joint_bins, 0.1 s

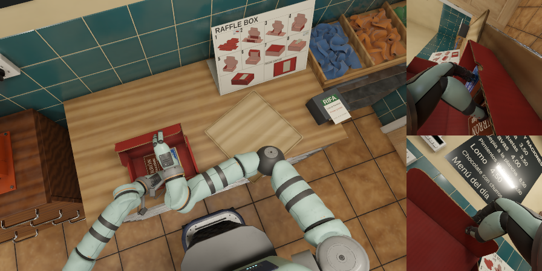R joints 72 13 -72 101 17 -122 126, 511 87 265, 83 0 -56, 56 -1 83, 0, tips 13 33 103, 18 42 105, 1 43 103. L joints 33 53 -45 112 80 -47 -27, 439 121 50, 36 -12 -92, -13 98 -18, 78, tips 12 5 104, 17 -85 105, 4 -85 105. Torso joints 310. Base. Camera 251 31 1010, 28 -10 -95, -33 -94 1

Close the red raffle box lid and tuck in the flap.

124 127 122 126 119 127 133 0 128 128 128 128 128 128 128 128 128 128 128 128 128 128 128 128 199 128 128 128 128 128 128 128 128 128 128 128 128 128
